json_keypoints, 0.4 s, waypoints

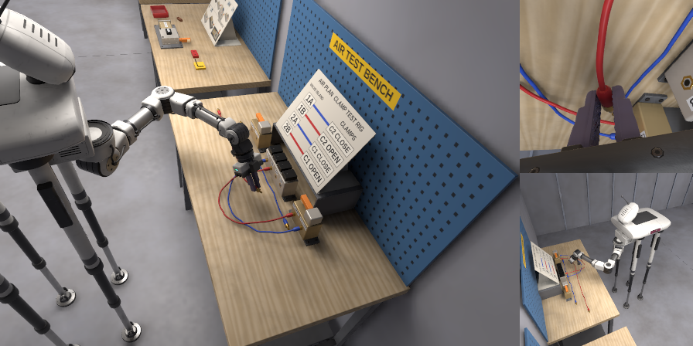R 740 -188 943, 19 -45 -87, 92 38 0, 14. Base. Camera 298 -894 1880, 38 59 -72, 89 -44 11
{"arm": {"points": [718.0, -133.3, 1047.2, 724.4, -194.3, 942.6, 756.3, -181.2, 942.6]}, "base": [0.0, 0.0, 0.000]}

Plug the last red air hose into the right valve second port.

{"arm": {"points": [705.6, -136.5, 1053.7, 734.5, -188.6, 949.0, 750.1, -176.1, 949.0]}}
